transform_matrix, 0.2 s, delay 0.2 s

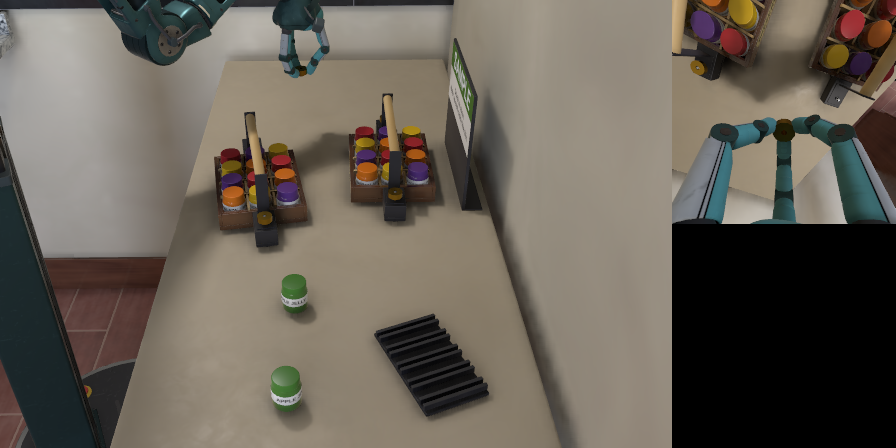R 509 127 1022, 1 0 -100, -89 45 -1, 18, tips 0 -18 152, 16 9 151, -13 8 151. Base. Camera -4 -1166 1632, 34 74 -59, 91 -42 -1
matrix: -0.448 -0.894 0.010 0.509 -0.894 0.448 0.003 0.127 -0.007 -0.008 -1.000 1.022; gripper: 0.018; thumb: 0.000 -0.018 0.152; index: 0.016 0.009 0.151; middle: -0.013 0.008 0.151
base: 0.000 0.000 0.000

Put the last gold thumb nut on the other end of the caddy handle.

matrix: -0.449 -0.894 0.002 0.413 -0.894 0.449 -0.001 0.121 0.000 -0.002 -1.000 1.012; gripper: 0.019; thumb: 0.000 0.011 0.133; index: -0.017 -0.012 0.124; middle: 0.019 -0.011 0.124
